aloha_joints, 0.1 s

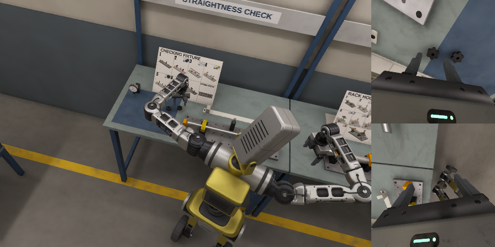R joints 129 64 -108 113 -68 100 -79, 370 -283 200, 0 0 -100, -80 -60 0, 100. L joints 84 84 -83 88 -91 91 39, 392 512 58, 0 0 -100, -56 83 0, 55. Torso joints 371. Base. Camera -634 -30 1348, 56 26 -79, 52 -85 8
[1.464, 1.457, -1.444, 1.540, -1.581, 1.589, 0.677, 0.50, 2.255, 1.116, -1.887, 1.972, -1.180, 1.739, -1.372, 0.91, 0.371, 0.000, 0.000, 0.000]

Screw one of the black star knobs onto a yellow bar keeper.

[1.448, 1.457, -1.452, 1.542, -1.582, 1.565, 0.672, 0.50, 2.255, 1.115, -1.887, 1.971, -1.180, 1.739, -1.372, 0.91, 0.371, 0.000, 0.000, 0.000]
